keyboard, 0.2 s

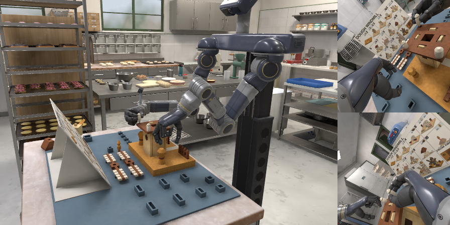R -133 348 1102, 47 -4 -88, -88 4 -47, 10, tips 14 33 124, 24 58 125, 6 59 125, -10 43 56, -22 42 51. L 4 386 922, 0 100 0, 100 0 5, 48, tips 14 -15 124, 24 -78 125, 6 -78 125, -10 -40 66, -21 -39 60. Base. Camera 1448, 0 28 96, 100 -1 0

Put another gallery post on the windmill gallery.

R> f1 i1 j1 x10 L> x1
